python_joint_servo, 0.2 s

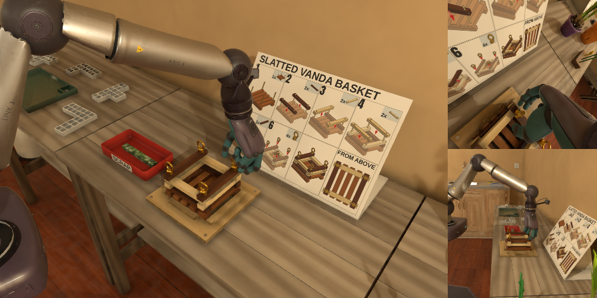R joints -2 39 -16 75 1 64 50, 598 -80 119, -27 38 -89, 41 -79 -46, 37, tips 15 20 124, 24 72 125, 6 73 125, -10 40 66, -21 39 59. Torso joints 579. Base. Camera 189 -617 672, 46 65 -61, 81 -58 -1
arm.servo_j([-0.036, 0.675, -0.284, 1.307, 0.010, 1.113, 0.871])
arm.gripper.move(0.037)
arm.move_thumb(0.015, 0.020, 0.124)
arm.move_index(0.024, 0.072, 0.125)
arm.move_middle(0.006, 0.073, 0.125)
arm.move_ring(-0.010, 0.040, 0.066)
arm.move_little(-0.021, 0.039, 0.059)
torso.move(0.579)
base.move(0.000, 0.000, 0.000)

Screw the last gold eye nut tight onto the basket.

arm.servo_j([0.072, 0.653, -0.115, 1.320, -0.036, 1.013, 0.279])
arm.move_thumb(0.015, 0.021, 0.124)
arm.move_ring(-0.010, 0.041, 0.066)
